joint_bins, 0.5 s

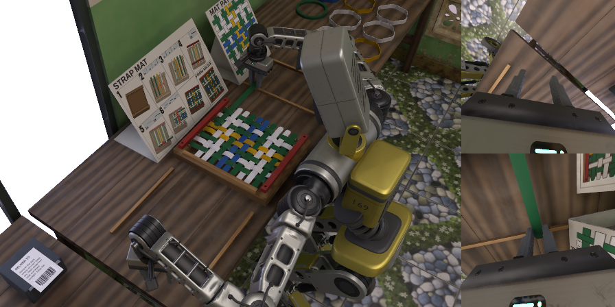R joints 89 48 -79 88 -91 100 -51, 493 -264 53, 0 -1 -100, 100 2 0, 18. L joints 109 105 -84 104 91 -115 -62, 257 537 106, 0 0 -100, 88 48 0, 50. Torso joints 237. Base. Camera -202 878 1206, 38 -53 -76, -82 -58 0

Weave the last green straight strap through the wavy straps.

128 123 128 129 128 128 134 32 128 128 128 128 128 128 128 115 128 128 128 128
